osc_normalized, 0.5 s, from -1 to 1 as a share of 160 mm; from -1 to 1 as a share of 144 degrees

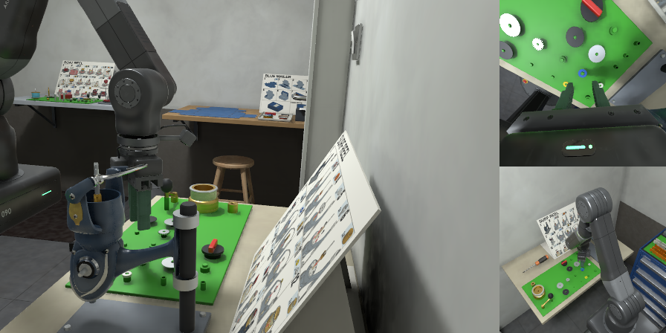R 461 -102 89, -1 0 -100, 65 -76 0, 36. Base. Camera 747 -768 373, -13 96 -25, 99 15 5

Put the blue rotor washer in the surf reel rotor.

[-0.011, 0.005, -0.231, 0.000, 0.000, 0.000, 0.35, 0.000, 0.000, 0.000]
